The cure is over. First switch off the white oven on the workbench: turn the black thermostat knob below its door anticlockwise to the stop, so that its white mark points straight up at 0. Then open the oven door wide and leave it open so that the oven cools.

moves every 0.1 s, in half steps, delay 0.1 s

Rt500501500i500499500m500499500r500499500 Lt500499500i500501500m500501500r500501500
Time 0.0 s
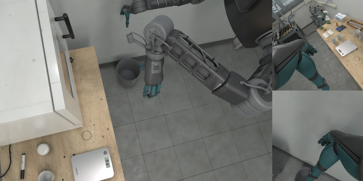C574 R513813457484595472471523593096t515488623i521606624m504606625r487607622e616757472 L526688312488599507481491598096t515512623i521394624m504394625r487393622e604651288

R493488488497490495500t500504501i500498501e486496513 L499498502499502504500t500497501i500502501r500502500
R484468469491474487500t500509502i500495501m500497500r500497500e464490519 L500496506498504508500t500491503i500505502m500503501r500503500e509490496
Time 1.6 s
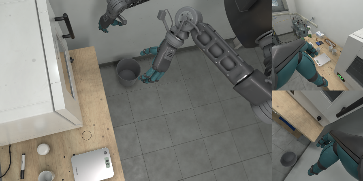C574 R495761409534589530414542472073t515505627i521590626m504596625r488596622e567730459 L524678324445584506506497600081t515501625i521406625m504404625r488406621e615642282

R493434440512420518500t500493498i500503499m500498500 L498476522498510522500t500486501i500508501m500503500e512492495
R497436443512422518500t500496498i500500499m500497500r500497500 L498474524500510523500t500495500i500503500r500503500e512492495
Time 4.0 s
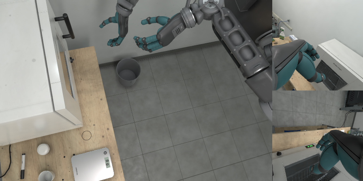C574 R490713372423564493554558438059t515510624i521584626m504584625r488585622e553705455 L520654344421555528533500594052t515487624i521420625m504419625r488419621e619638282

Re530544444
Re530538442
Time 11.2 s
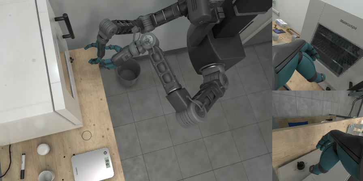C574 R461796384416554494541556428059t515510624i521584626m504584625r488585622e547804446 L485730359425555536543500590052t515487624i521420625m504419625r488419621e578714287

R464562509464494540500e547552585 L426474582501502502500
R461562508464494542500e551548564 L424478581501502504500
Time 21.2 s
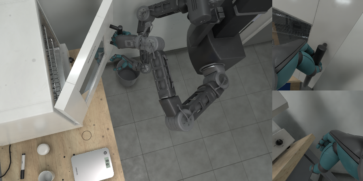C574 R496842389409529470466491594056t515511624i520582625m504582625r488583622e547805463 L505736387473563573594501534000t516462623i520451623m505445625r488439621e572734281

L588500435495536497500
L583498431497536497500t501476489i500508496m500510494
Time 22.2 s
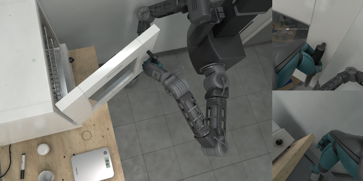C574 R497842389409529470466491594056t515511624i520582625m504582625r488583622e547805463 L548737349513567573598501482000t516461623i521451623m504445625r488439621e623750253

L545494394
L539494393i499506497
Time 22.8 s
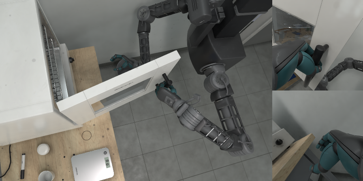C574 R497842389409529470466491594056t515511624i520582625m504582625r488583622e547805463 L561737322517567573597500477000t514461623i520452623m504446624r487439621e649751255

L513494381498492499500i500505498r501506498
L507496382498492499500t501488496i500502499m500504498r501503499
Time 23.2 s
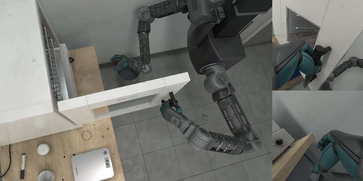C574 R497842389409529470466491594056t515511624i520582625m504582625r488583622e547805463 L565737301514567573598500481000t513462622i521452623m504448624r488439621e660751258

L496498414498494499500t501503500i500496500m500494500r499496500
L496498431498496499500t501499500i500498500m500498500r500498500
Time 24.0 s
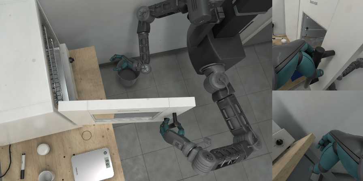C574 R496842389409529470466491594056t515511624i520582625m504582625r488583622e547805463 L565737280510567573599500487027t515476624i521434625m504433625r487432621e659751258

L499500489
L499500487t500509500i500490500m500490500r500491500
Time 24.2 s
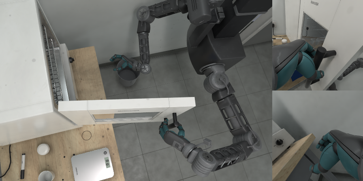C574 R496842389409529470466491594056t515511624i520582625m504582625r488583622e547805463 L564737278510567573599500486036t515479624i521428625m504428625r487427621e659751258

L498500485i500493500r500493500
L496498482t500509500i500491500m500491500r500491500
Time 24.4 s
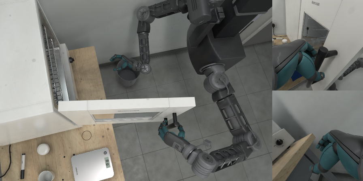C574 R496842389409529470466491594056t515511624i520582625m504582625r488583622e547805463 L564737277510567573599500487048t515485624i521421625m504421626r487421621e658751258

L496498476i500494500
L495492464
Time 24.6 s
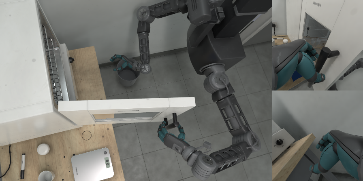C574 R496842389409529470466491594056t515511624i520582625m504582625r488583622e547805463 L564736275510567573599500487058t515489624i521417625m504417625r487416621e657751257

L494486447m500499500
L490480429
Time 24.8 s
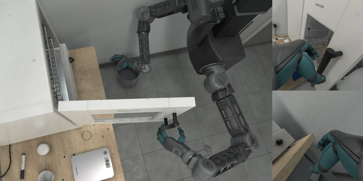C574 R496842389409529470466491594056t515511624i520582625m504582625r488583622e547805463 L564736271510567573599500487060t515491624i521416625m504416625r487415621e656751257

L489474416
L488474420
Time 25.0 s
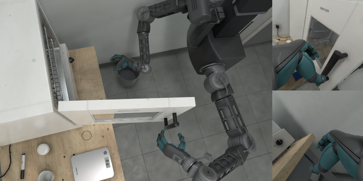C574 R496842389409529470466491594056t515511624i520582625m504582625r488583622e547805463 L562733264510567574599500487060t515491624i521416625m504416625r487415621e652751255

L491478433
L493488457
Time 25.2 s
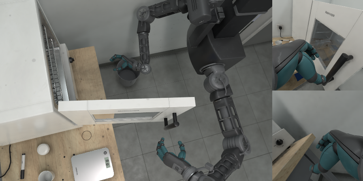C574 R496842388409529470466491594056t515511624i520582625m504582625r488583622e547805463 L561731256510567574599500487060t515491624i521416625m504416625r487415621e645751254

hold
hold
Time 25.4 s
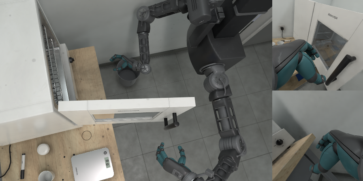C574 R496842388409529470466491594056t515511624i520582625m504582625r488583622e547805463 L561730252510567574599500487060t515491624i521416625m504416625r487415621e640751253

hold
L500498500
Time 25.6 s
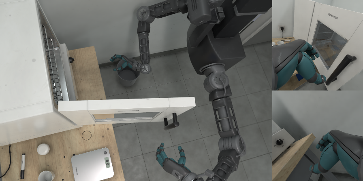C574 R496842389409529470466491594056t515511624i520582625m504582625r488583622e547805463 L561730252510567574599500487060t515491624i521416625m504416625r487415621e640751253

hold
hold
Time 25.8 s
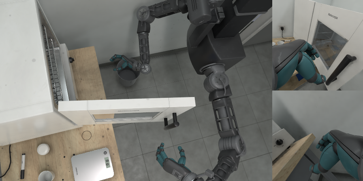C574 R496842388409529470466491594056t515511624i520582625m504582625r488583622e547805463 L561730252510567574599500487060t515491624i521416625m504416625r487415621e639751253

hold
hold
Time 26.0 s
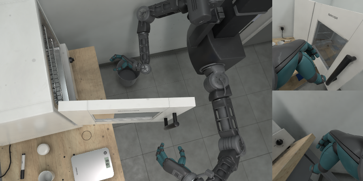C574 R496842389409529470466491594056t515511624i520582625m504582625r488583622e547805463 L561730252510567574599500487060t515491624i521416625m504416625r487415621e639751253

hold
hold
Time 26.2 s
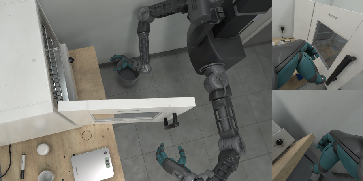C574 R496842389409529470466491594056t515511624i520582625m504582625r488583622e547805463 L561730252510567574599500487060t515491624i521416625m504416625r487415621e639751253

hold
hold
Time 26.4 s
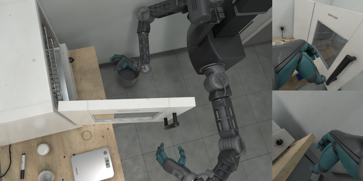C574 R496842389409529470466491594056t515511624i520582625m504582625r488583622e547805463 L561729252510567574599500487060t515491624i521416625m504416625r487415621e639751253

hold
hold
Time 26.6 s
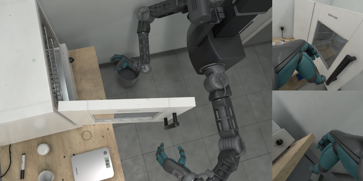C574 R496842389409529470466491594056t515511624i520582625m504582625r488583622e547805463 L561730252510567574599500487060t515491624i521416625m504416625r487415621e639751253

done
